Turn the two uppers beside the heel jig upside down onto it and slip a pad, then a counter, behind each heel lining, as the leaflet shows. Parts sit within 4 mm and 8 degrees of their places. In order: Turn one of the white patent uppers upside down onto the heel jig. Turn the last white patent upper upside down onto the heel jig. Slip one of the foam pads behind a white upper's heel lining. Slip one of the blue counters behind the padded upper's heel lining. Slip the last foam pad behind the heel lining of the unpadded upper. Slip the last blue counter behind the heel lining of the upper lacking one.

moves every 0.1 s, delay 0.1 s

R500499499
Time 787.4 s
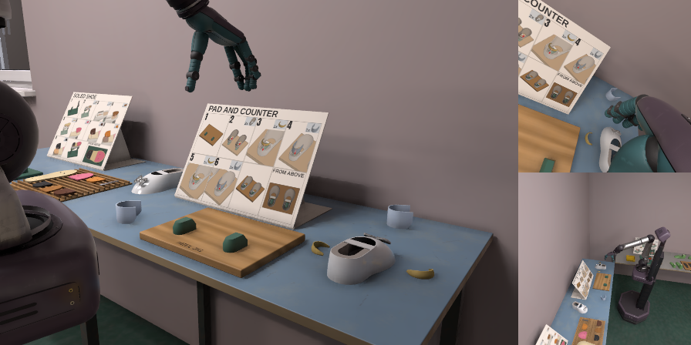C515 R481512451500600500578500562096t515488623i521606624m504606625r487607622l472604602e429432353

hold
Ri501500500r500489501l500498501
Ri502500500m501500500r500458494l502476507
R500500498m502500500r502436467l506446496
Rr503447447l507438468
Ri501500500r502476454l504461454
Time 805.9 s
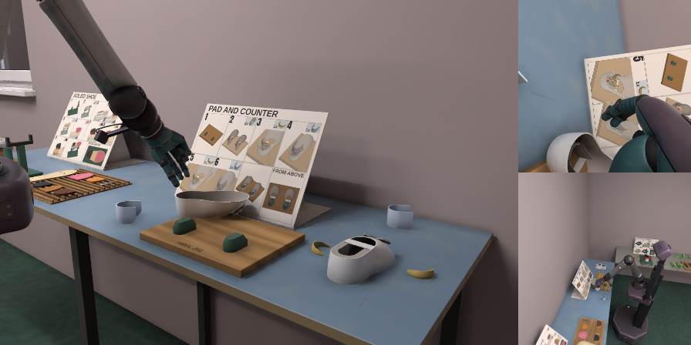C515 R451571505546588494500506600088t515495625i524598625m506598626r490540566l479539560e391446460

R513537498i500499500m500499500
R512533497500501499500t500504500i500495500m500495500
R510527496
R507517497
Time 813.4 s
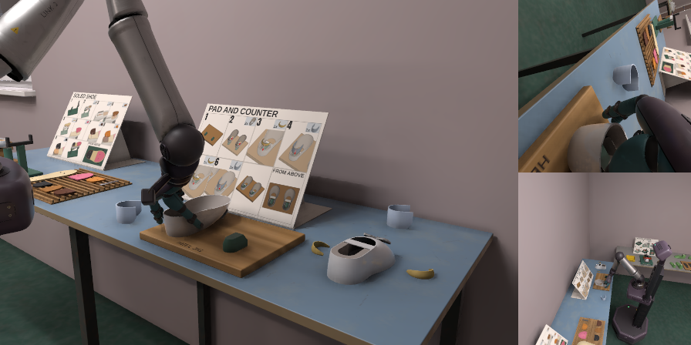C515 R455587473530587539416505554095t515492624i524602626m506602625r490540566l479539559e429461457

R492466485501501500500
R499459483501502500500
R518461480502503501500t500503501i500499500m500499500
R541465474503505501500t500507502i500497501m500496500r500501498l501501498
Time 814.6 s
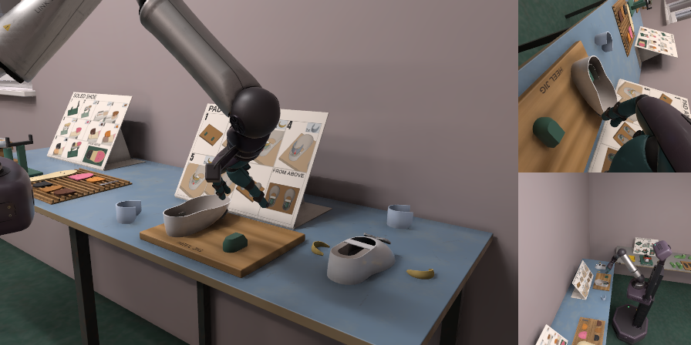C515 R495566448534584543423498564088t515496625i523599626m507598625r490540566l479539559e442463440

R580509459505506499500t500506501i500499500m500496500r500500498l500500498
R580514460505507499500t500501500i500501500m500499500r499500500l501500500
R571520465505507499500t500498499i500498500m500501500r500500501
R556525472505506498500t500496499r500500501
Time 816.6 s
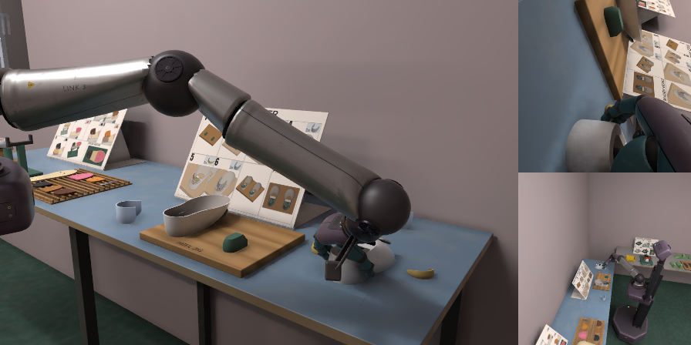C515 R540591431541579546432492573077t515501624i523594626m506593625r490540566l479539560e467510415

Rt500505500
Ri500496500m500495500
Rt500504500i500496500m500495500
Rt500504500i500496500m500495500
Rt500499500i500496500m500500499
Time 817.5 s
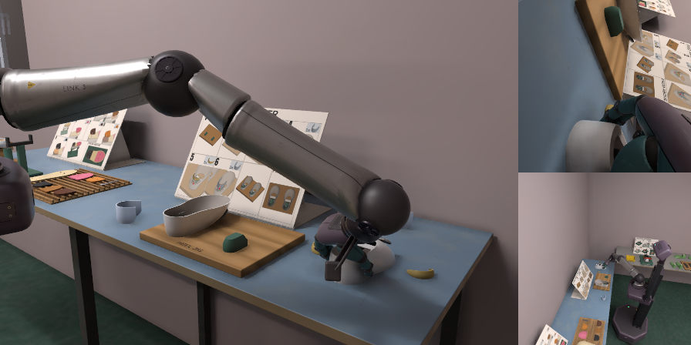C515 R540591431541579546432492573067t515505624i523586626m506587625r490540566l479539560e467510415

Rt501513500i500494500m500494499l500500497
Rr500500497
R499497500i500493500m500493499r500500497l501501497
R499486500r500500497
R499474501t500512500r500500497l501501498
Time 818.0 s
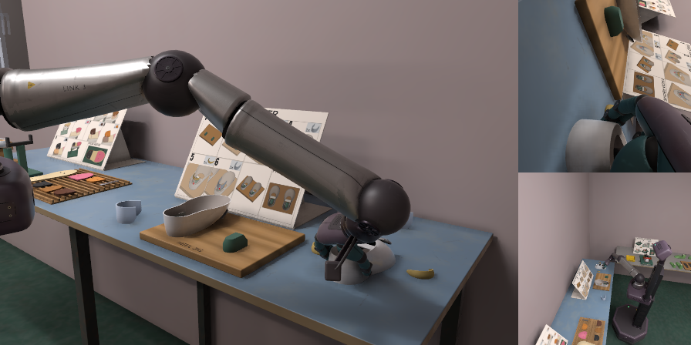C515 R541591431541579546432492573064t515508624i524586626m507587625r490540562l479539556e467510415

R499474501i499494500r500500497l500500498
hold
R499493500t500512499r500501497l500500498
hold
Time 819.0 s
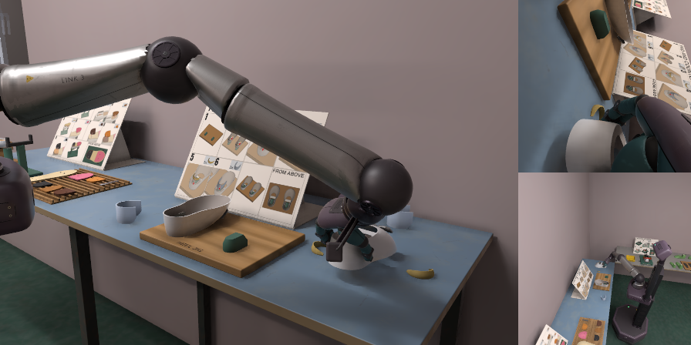C515 R541584431541579546432492573064t515507624i523586626m507586625r490542557l478541552e467505416

R495461507495521503500
R491452511495530504500
R486450516495537506500
R482452521498541507500
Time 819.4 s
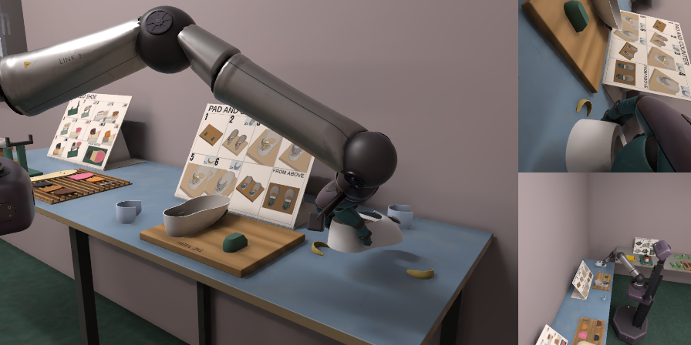C515 R540575432546582535447494585064t515507624i523586626m507586625r490543556l478542551e463491423

R480457525501543510500
R480462527505543511500
R480467527508542514500
R480472527511541515500
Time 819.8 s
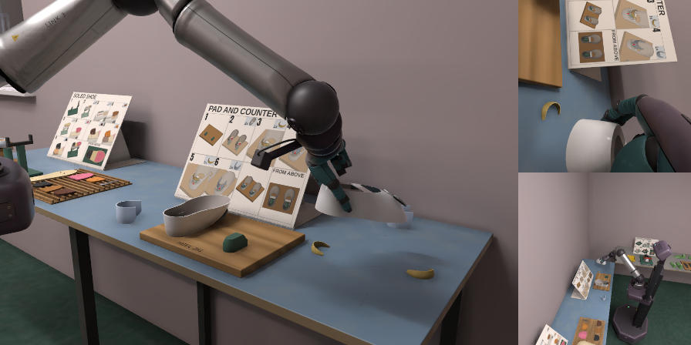C515 R535561439549587512491491599064t515507624i523586626m507586625r490543556l478542551e449469435

R480476525514540517500
R480479524517539517500
R481482522519537518500
R482484522521536519500
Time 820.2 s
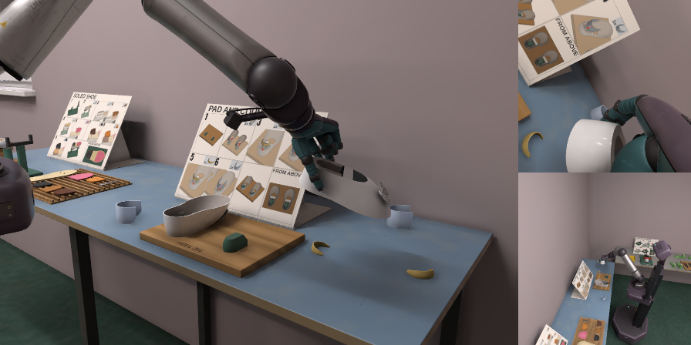C515 R529553447536593505537480591064t515507624i523586626m507586625r490543556l478542551e436458442

R483486521523534519500
R483488521524534519500
R482490521524533519500
R481492521525533518500
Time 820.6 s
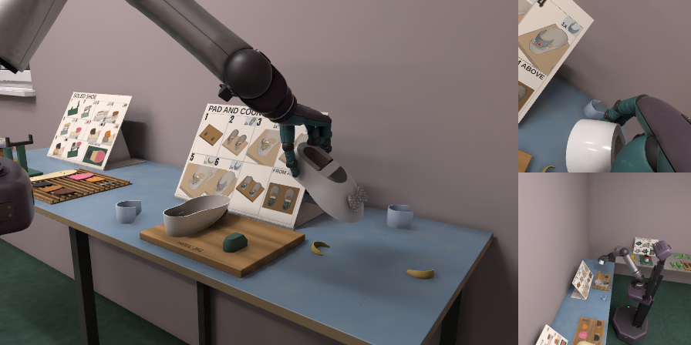C515 R523549454521596518573473563064t515507624i523586626m507586625r490543556l478542551e428452443

R481494520525533518500
R481495520526534517500
R480497520526534516500
R480499520525535515500
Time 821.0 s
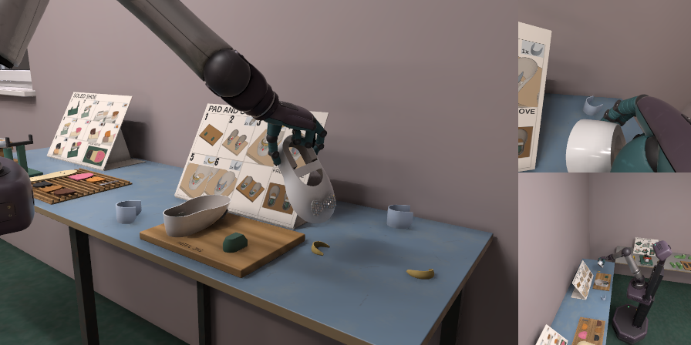C515 R517546462512591538594477524064t515507624i523586626m507586625r490543556l478542551e421448442

R479501519524536514500
R479504519523537513500e475496520
R479506518521538511500e470502535
R480509517520539509500e464511550
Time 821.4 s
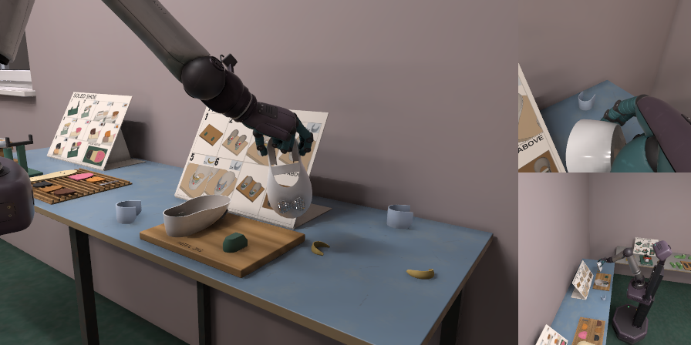C515 R511546469518580557598492481064t515507624i523586626m507586625r490543556l478542551e414445444

R482512515517538505500e460521561
R486514512515535502500e459531566
R491519507510526499500t499512500i500494500
R496522503506516498500
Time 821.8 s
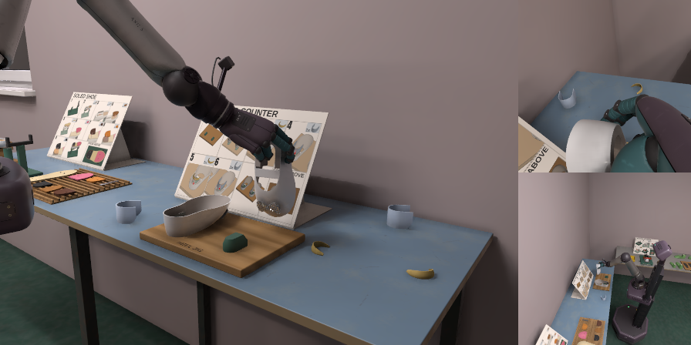C515 R506549475537570561582507443064t515507624i523586626m507586625r490543556l478542551e403449461

R499518500
hold
R500504498
hold
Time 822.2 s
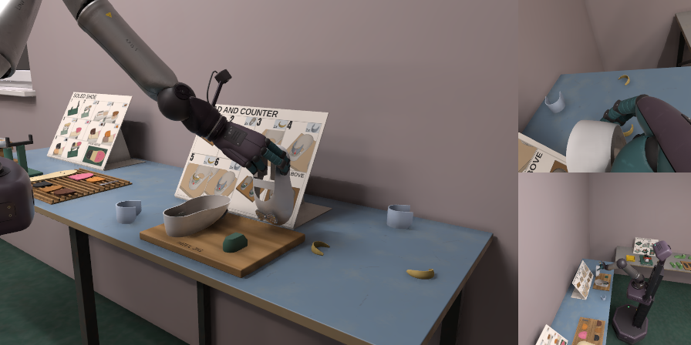C515 R506555476546567559573509432064t514507624i524585626m507586625r490543556l478542551e399458473

hold
hold
Rt502512500i500495500
R500500499
R501503501
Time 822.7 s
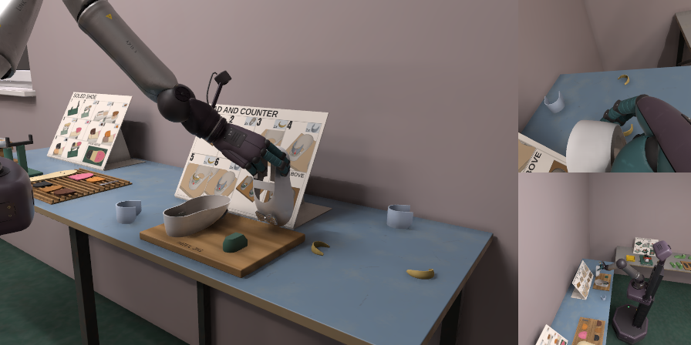C515 R506556476546567558573509432064t514507625i524585626m507586625r490543556l478542551e399458473

R501506501
R496506495500500501500
R490505487498500502500
R484505480494500506500
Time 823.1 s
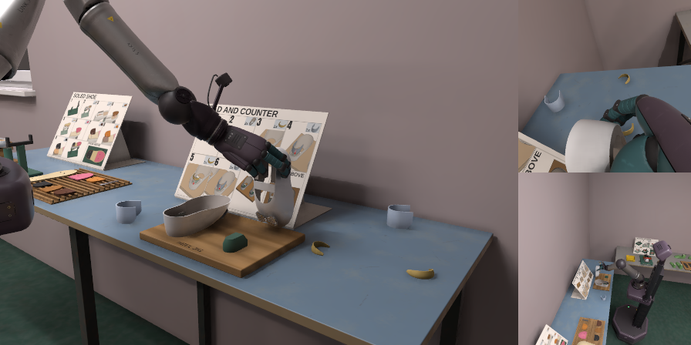C515 R506557476546566559573509432064t516507625i524585626m507586625r490543556l478542551e400459474

R482506478488500510500
R481507476482500515500
R480508475476500519500t498512499
R480508474471500522500
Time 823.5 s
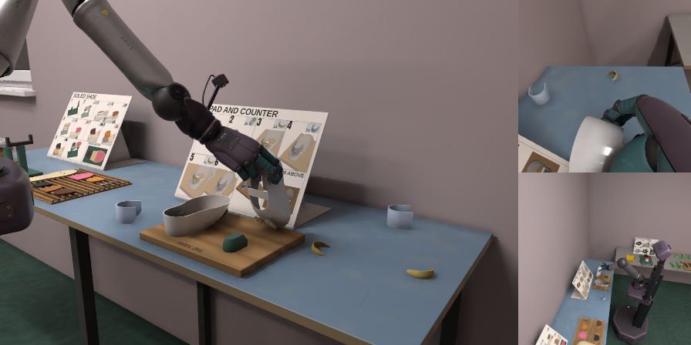C515 R500559470540576551572508431063t516508625i524586626m507586625r490543556l478542551e398456471

R480509474468500525500
R482510475466500526500
R483512476466500526500e515507505
R484515479469500524500t502511500i499494500e518514511
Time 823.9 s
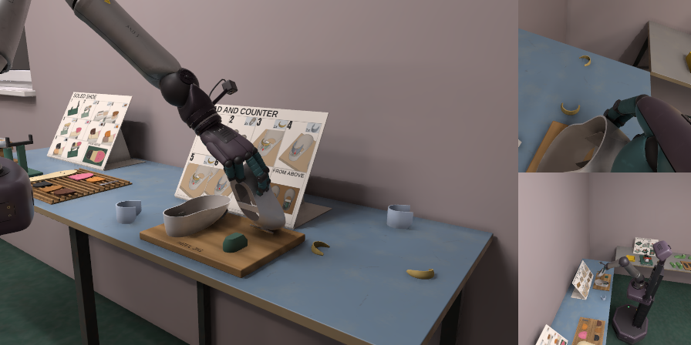C515 R493563461518596523571504429063t514508624i524586626m507586625r490543556l478542551e398453468

R485517481473500521500e519518514
R487518483479500517500e517519515
R490516486484500512500e514517513
R494511490490500508500e509512508
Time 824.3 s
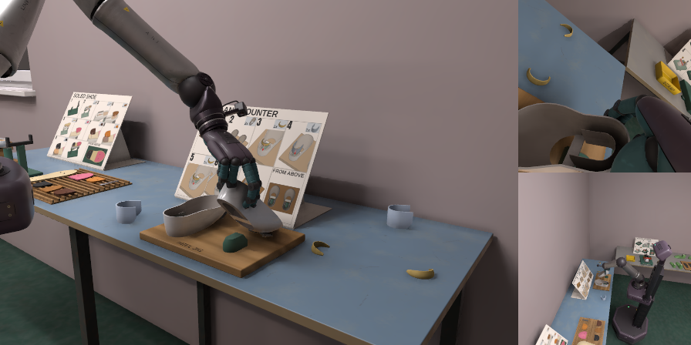C515 R488568454494599492570499429062t515508625i524586626m507585625r490543556l478542551e403458472

R497506494
hold
hold
hold
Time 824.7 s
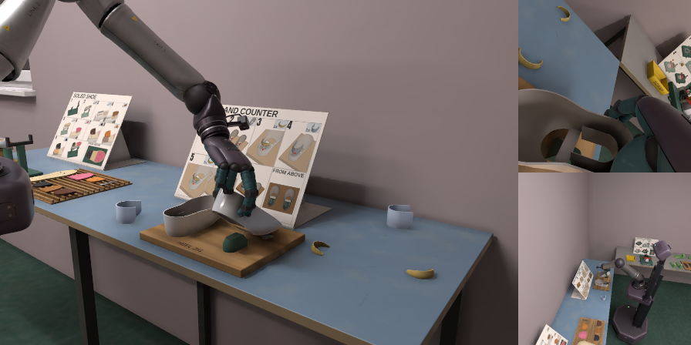C515 R486571451487598484571498429062t515508625i524586626m507585625r490543556l478542551e405461474

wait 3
R500500498
hold
hold
R503504501506498495500
R505509504511496490500
R503515503517496486500
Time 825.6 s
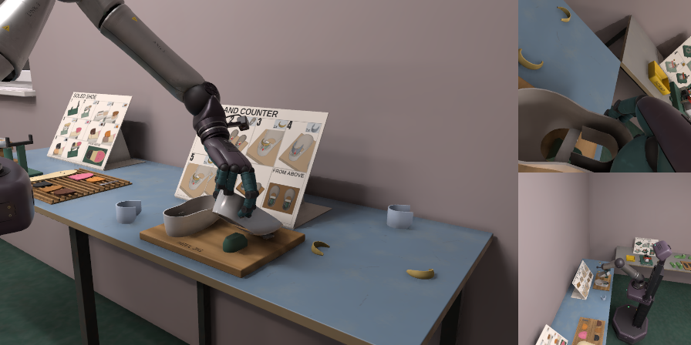C515 R486572451489598486571498430062t515508625i524586626m507585625r490543556l478542551e406461474

R500519500520496483500
R495524494523498481500
R492528490525499480500
R491527488525500481500
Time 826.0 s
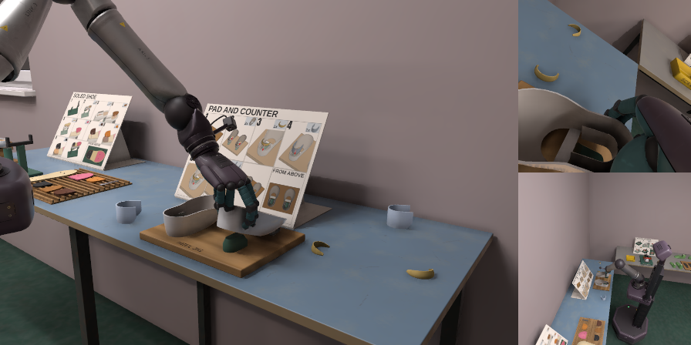C515 R487579452508599507574499432062t516508625i524586626m507585625r490543556l478542551e403461475

R491523489523500483500
R494517491518500486500
R495513494513500490500t500508500i500495500m500497500
R498509496t500503500i500498500m500499500
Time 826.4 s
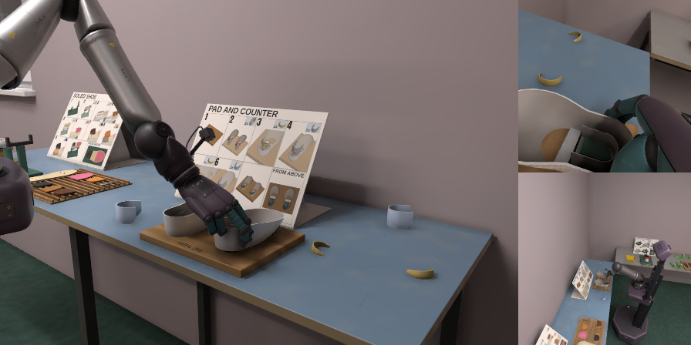C515 R485586450525592530574502432062t515509625i524586626m507585625r490543556l478542551e404469481

Rt500499500i500501500m500501500
Rt500497500i500503500m500503500
Rt500495500i500505500m500505500
Rt500483499i500516500m500516500r500498504l500498504
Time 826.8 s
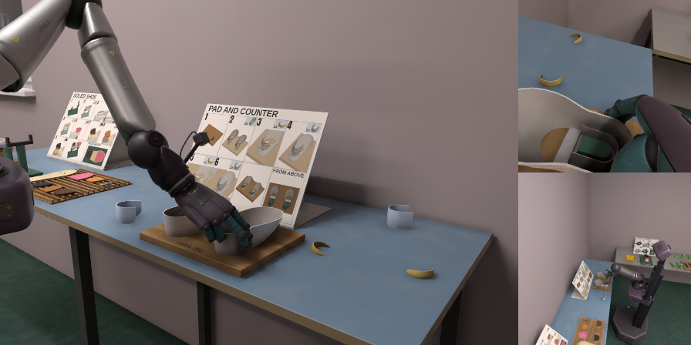C515 R485587450528590534574502432066t515506625i524588626m507587625r490543556l478542551e406473483

Rt500486499i500510500m500514500r500499503l500499503
Rt500490499i500508499r500498507l501498506
Rt500498500
R500500500r500499505l500500503
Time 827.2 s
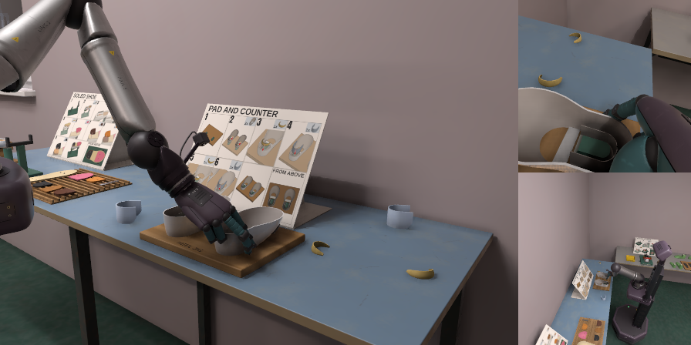C515 R485587450528590534574502432093t515492624i524598627m507602625r490541560l478540555e406473483

Ri500505498r500500505l500500502
Rr500500505l500500502
Ri500506497r500500506
Ri500506497r500500505
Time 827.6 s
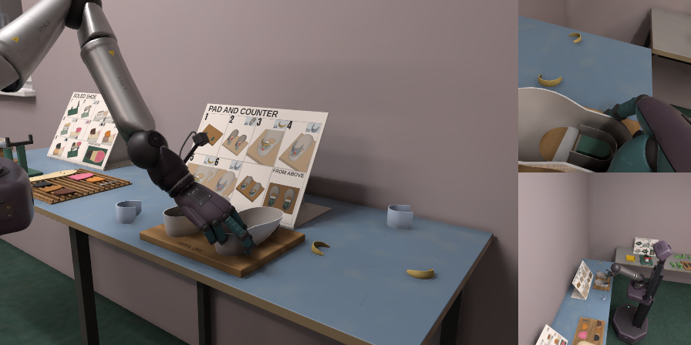C515 R485587450528590534574502432094t515492624i524599626m507602625r490540566l478539559e406473483

Ri500506497l501500501
Ri500504498r500500502
Ri500502499
R499492498
R495478493
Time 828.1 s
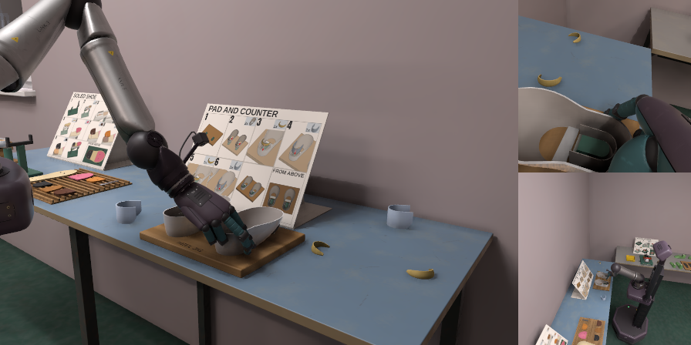C515 R485587449528590534573502432094t515492624i523599626m507602625r490540569l479539560e406473483

R494461490500499500500r500499500
R496447490499498501500r500500499
R508438497496496503500t500505500i501496499m500495500r500500497
R526433505493494506500
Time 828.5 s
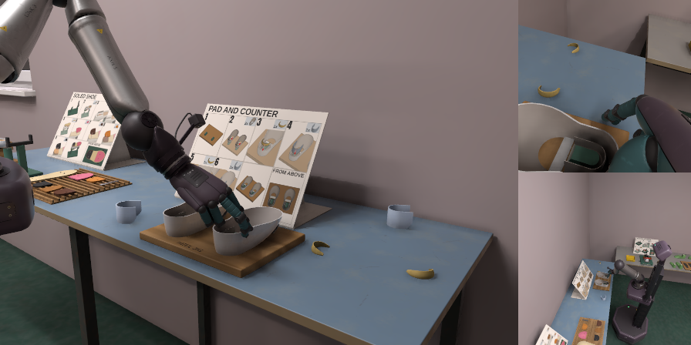C515 R483575448528590534574502433093t515492624i523598627m507602625r490540569l479539560e402463477

R547438512489492508500t500512500i500494499m500488500
R566450517486490510500t500511500i500493499m500488500
R577473521483488510500t500511500i500490500m500488500e552496467
R582496524482488510500t500511500i500490500m500488500
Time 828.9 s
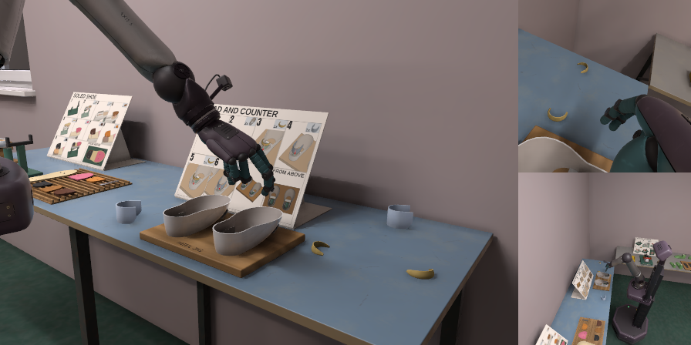C515 R498558451517595525580502440070t515504625i523590626m507589625r490540567l479539560e401447458

R578522524483488509500t500511500i500489500m500488500
R570544522484489509500t500510500i500489500m500488500
R554557518487491507500t500510500i500488500m500488500
R534559512490493505500t500509500i500487500m500488500
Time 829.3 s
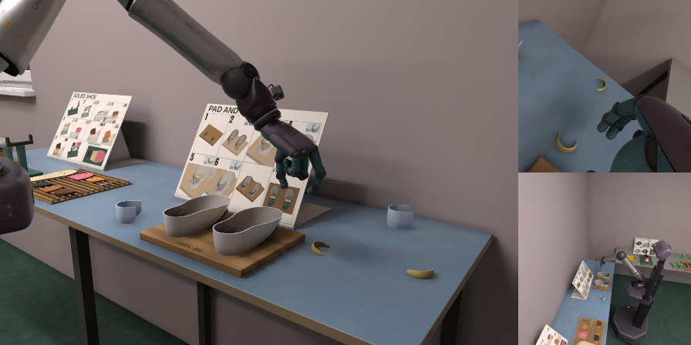C515 R522564458504600507587500451044t515517625i524576626m507574625r490540567l479539560e423455456

R517548507494495502500t500510500i500494500m500495500
R506530504t500509500i500493500m500495500
Rt500502499i500496499m500497499r500500499
Rt500506498i500493498m500494498r500500497l500500498
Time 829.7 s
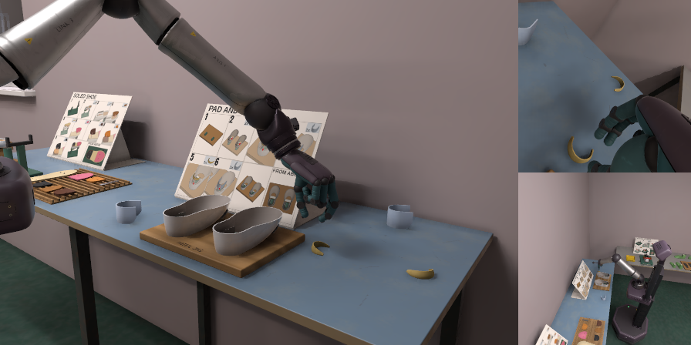C515 R528579460500600500590500455023t515528625i524566626m507566625r490540567l479539560e434470461

Rt500502499i500498499m500499499r500500499l500499500
Rt500506499i500498500m500499500r500500499l500500499
Rt501508499i499497500m499498500r500501498l500500498
Rt501509498i499496499m499497499r500500497l501500497
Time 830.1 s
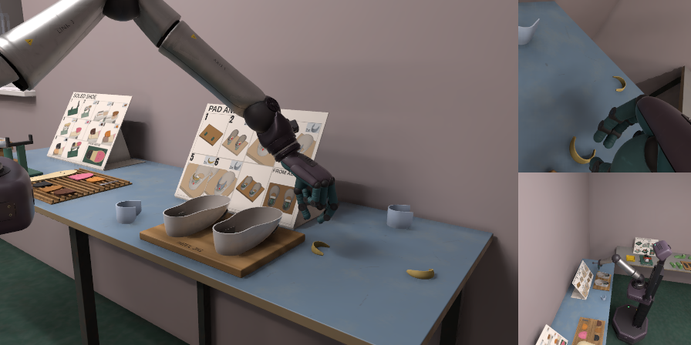C515 R529579460500600500590500456016t515532623i524562625m507563624r490540565l479539559e435471462

Rt500497501i500501501m500501501r500500501l500500501
R499499499t499494502i501504501l500500502
Rr500500502l500500502
Rr500500501l500500501
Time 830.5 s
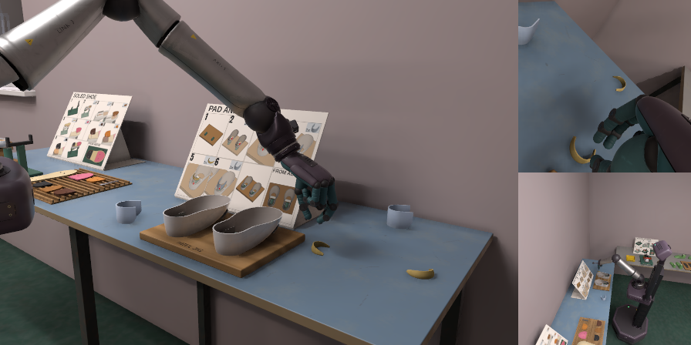C515 R528579460500600500590500456015t515532624i524562625m506563625r490540565l479539559e435471462

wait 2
R500511499
R500523499
R500532499
R500534499t500502500i500499500m500499500
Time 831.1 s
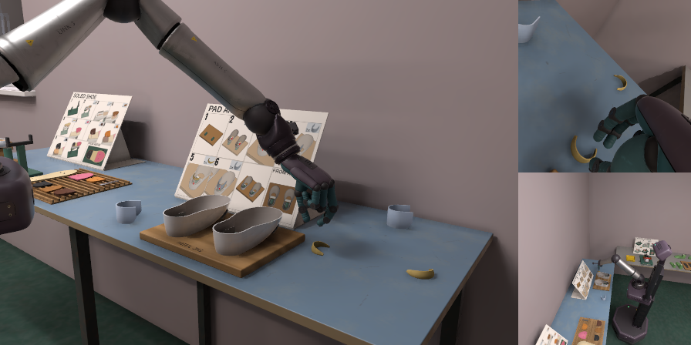C515 R528582460500600500590500456018t515530624i524563625m506563625r490540566l478539559e435472463

R499529499
R499523498t500501500
R499514499
hold
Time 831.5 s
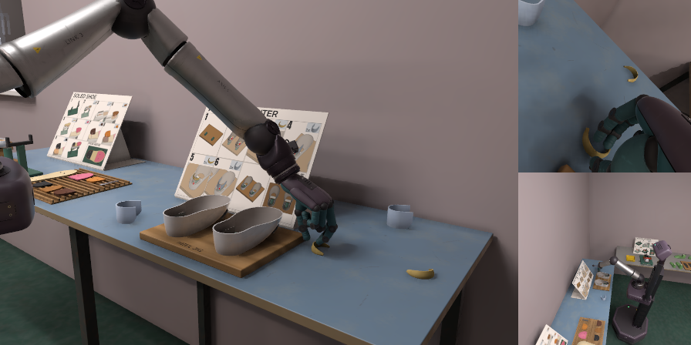C515 R528592460500600500590500456015t515532625i524562625m506562625r490540566l478539559e438479466

hold
Rt500505500i500495500m500495500
hold
R500499499t500505500i500495500m500495500
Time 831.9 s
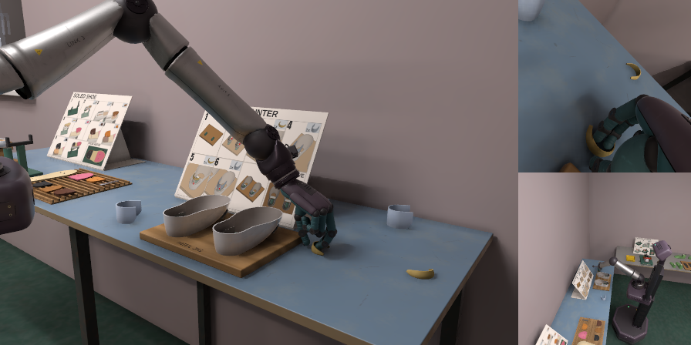C515 R528594460500600500590500456014t515532625i524561626m506561625r490540566l478539559e438481467

Rt500505500i500494500m500495500
Rt500505500i500495500m500495500
Rt500500499i500494500m500494500
Rt500505498i499498499m500498499
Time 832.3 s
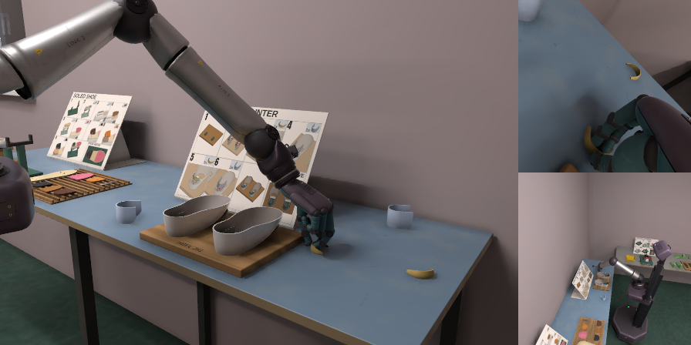C515 R529593460500600500590500456004t515537625i524555626m506556626r490540566l478539559e438481467

Rt501508497i499498498m500498498r500500498l501501498
Rr500500497
Rt501510498i499498499m499497498l501500497
Rt501508498i499496499r500500497l500500498
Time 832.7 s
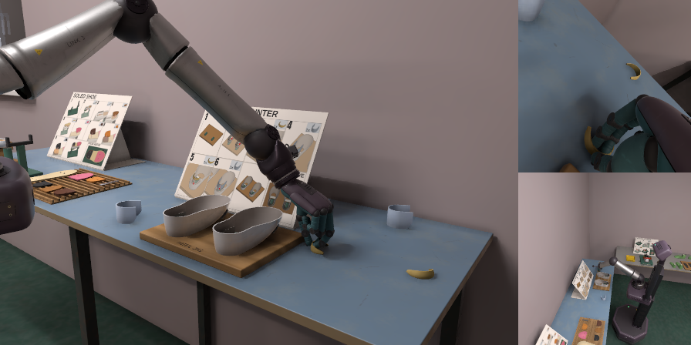C515 R529594460500600500590500456002t515538624i524555625m507555626r490540564l479540558e438481467

Rt500506499i499496500l500500498
R500497499r500501498
R500486499
R501475499i500497499m500497499
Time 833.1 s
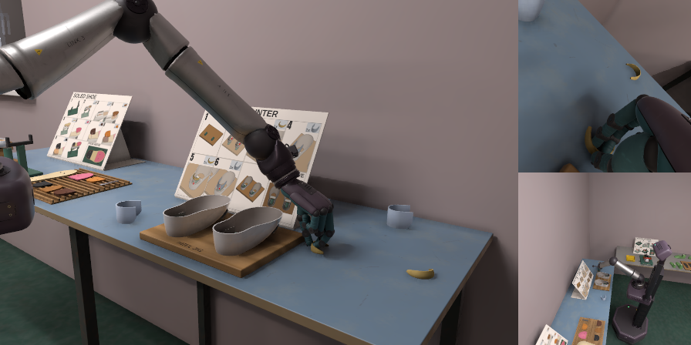C515 R529593460500600500590500456002t515538625i524554626m506555625r490540561l479540555e438480467

R501475499
R500483499
hold
hold
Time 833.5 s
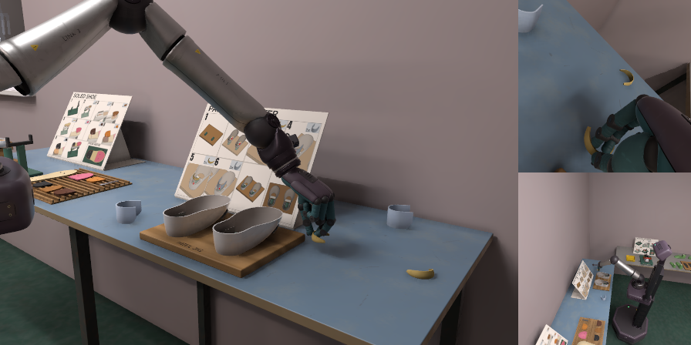C515 R529587460500600500590500456002t515538625i524554626m506555626r490541561l479540555e437476465

hold
R496485500500496501500
R490471500501491503500
R476458502501483505500
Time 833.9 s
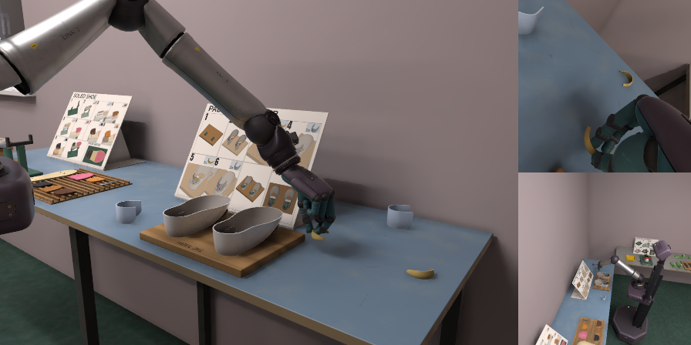C515 R528585460500600500590500457002t515538625i524554626m506555626r490541561l479540555e437475464

R459453503502476506500
R441456506501469507500
R426461508501466508500
R416470510500464509500t501507498
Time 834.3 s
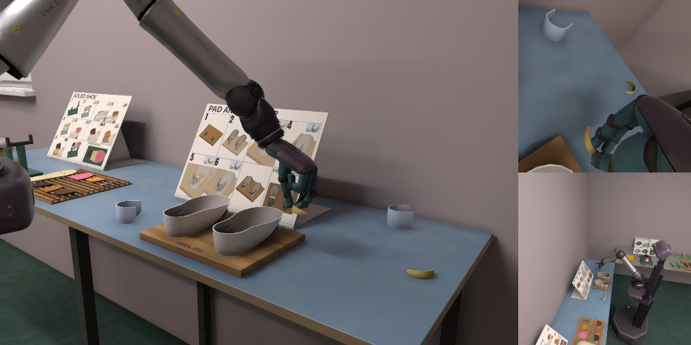C515 R515571462493600500598507482002t515538625i524554626m506555626r490541561l479540555e430458452

R410477511499463510500t501508497m500496498r499501499l500501499
R408485511498462510500
R407493511497462510500i499497498
R409501512497462509500r500501499l500500499
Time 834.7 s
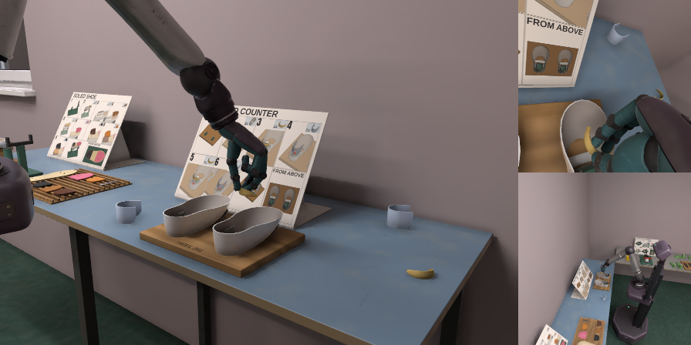C515 R487564465484599495596516521002t515538625i524554626m507555625r490541560l478541554e418443435

R413508513496463509500
R425515511495465508500
R440519509495469507500
R460522505496477505500
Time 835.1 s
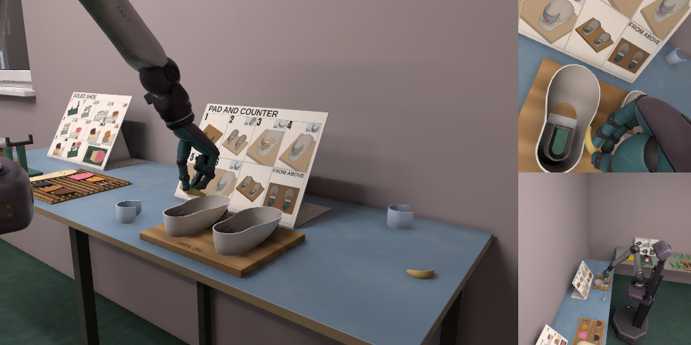C515 R461566469481596482579526556002t515538624i524554625m507555625r490542559l478541554e411438425

R477523503498485504500
R490523501
R497521500
R499515499
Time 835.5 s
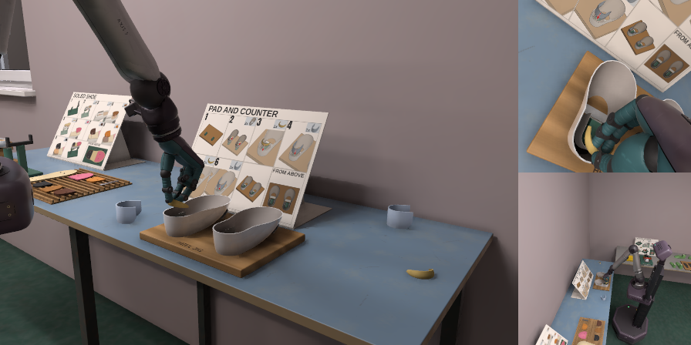C515 R453573470480595476567531568002t515538624i524554625m507555625r490542559l478541554e416440426

R500508499500499500500
hold
hold
hold
R499505499500499498500
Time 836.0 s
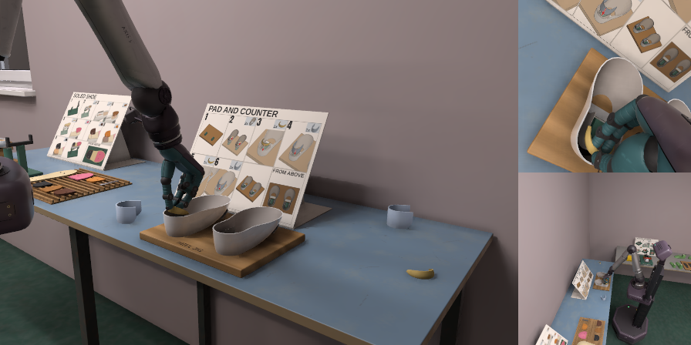C515 R453576470480595476566531568002t515538624i524554625m507555625r490542559l478541554e419442428

R499509500500497497500t501506499i500498500
R499509500t500502500i500499500m500499500
R499506500500498498500t500499500i500501500m500501500
Rt500497500i500503500m500503500
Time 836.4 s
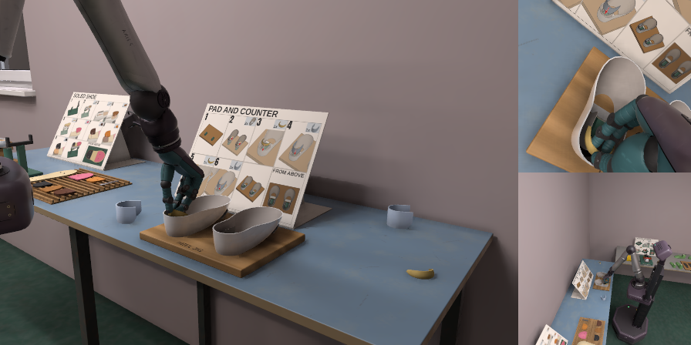C515 R453578470483595476565530570002t515538625i524555626m507555626r490542559l478541554e419443431

hold
Ri500502500m500502500
Rr500499501l500500501
Ri500501500r500498503l501498503
